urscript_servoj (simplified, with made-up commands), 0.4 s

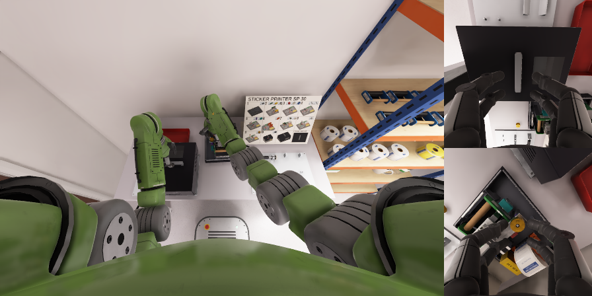R joints -26 39 6 52 139 121 113, 583 51 113, 0 0 -100, 61 79 0, 31, tips 18 -23 146, 18 24 147, -18 23 147, -18 -24 146. L joints 10 -37 80 69 120 147 -69, 413 255 183, 0 0 -100, 100 0 0, 46, tips 18 31 147, 18 -31 146, -18 -31 147, -18 31 146. Torso joints 847. Base. Head 0 60. Camera 101 2 827, 50 0 -87, 0 -100 0
right: servoj([-0.4568, 0.6881, 0.1022, 0.9123, 2.4257, 2.1052, 1.9686])
right: rq_move(192)
right: set_thumb([0.018, -0.023, 0.146])
right: set_index([0.018, 0.024, 0.147])
right: set_middle([-0.018, 0.023, 0.147])
right: set_ring([-0.018, -0.024, 0.146])
left: servoj([0.1689, -0.6513, 1.4027, 1.2126, 2.1006, 2.5733, -1.2079])
left: rq_move(163)
left: set_thumb([0.018, 0.031, 0.147])
left: set_index([0.018, -0.031, 0.146])
left: set_middle([-0.018, -0.031, 0.147])
left: set_ring([-0.018, 0.031, 0.146])
set_torso([0.847])
set_base([0.000, 0.000, 0.0000])
set_head([0.0016, 1.0478])

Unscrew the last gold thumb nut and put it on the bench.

right: servoj([-0.4583, 0.6882, 0.1024, 0.9118, 2.4231, 2.1046, 1.9697])
right: rq_move(243)
right: set_thumb([0.018, -0.008, 0.147])
right: set_index([0.018, 0.016, 0.148])
right: set_middle([-0.018, 0.023, 0.146])
right: set_ring([-0.018, -0.023, 0.146])
left: servoj([0.1691, -0.6503, 1.4024, 1.2115, 2.1007, 2.5733, -1.2081])
left: rq_move(161)
left: set_index([0.018, -0.032, 0.146])
left: set_middle([-0.018, -0.032, 0.146])
set_base([0.000, 0.000, 0.0001])
